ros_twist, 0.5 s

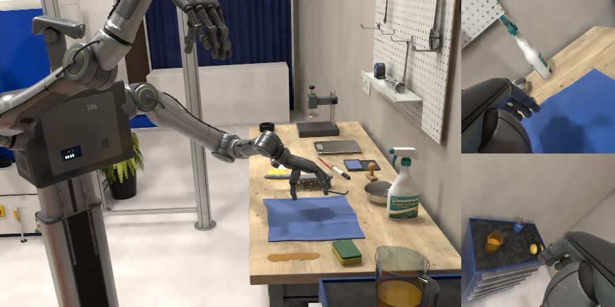R 701 95 689, 0 0 -100, 100 0 0, 114, tips 18 -13 147, 25 124 148, 5 125 149, -15 125 145, -33 123 122. L 598 612 89, 11 13 -99, -68 -71 -16, 96, tips 18 1 148, 25 -112 150, 5 -113 149, -15 -113 145, -33 -114 126. Camera 1547 -600 836, -70 62 -35, 68 73 -6

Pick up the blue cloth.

right_twist: {linear: {x: 0.000, y: 0.000, z: 0.000}, angular: {x: 0.00, y: 0.00, z: 0.00}}
right_gripper: {position: 0.114}
right_thumb: {thumb_x: 0.000, thumb_y: 0.000, thumb_z: 0.000}
right_index: {index_x: 0.000, index_y: 0.000, index_z: 0.000}
right_middle: {middle_x: 0.000, middle_y: 0.000, middle_z: 0.000}
right_ring: {ring_x: 0.000, ring_y: 0.000, ring_z: 0.000}
right_little: {little_x: 0.000, little_y: 0.000, little_z: 0.000}
left_twist: {linear: {x: 0.053, y: -0.217, z: -0.051}, angular: {x: -0.19, y: 0.15, z: -0.03}}
left_gripper: {position: 0.096}
left_thumb: {thumb_x: 0.000, thumb_y: 0.000, thumb_z: 0.000}
left_index: {index_x: 0.000, index_y: 0.000, index_z: 0.000}
left_middle: {middle_x: 0.000, middle_y: 0.000, middle_z: 0.000}
left_ring: {ring_x: 0.000, ring_y: 0.000, ring_z: 0.000}
left_little: {little_x: 0.000, little_y: 0.000, little_z: 0.000}
